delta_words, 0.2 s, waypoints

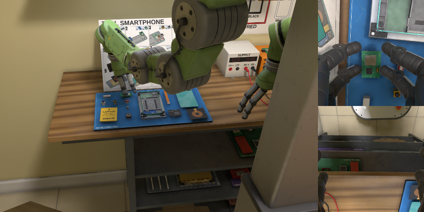R 346 553 792, 0 100 0, -98 0 -18, 126, tips 18 -74 147, 18 74 147, -18 74 147, -18 -74 147. L -113 648 1069, 25 97 6, 21 0 -98, 26, tips 18 21 147, 18 -21 147, -18 -21 147, -18 21 146. Camera 691, 1 56 83, 100 -2 0

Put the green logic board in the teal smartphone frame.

R right 0 tipaway 0 L right 1 down 7 away 1 tipaway 0 close 1t500500500i500500500m500500500r500501501
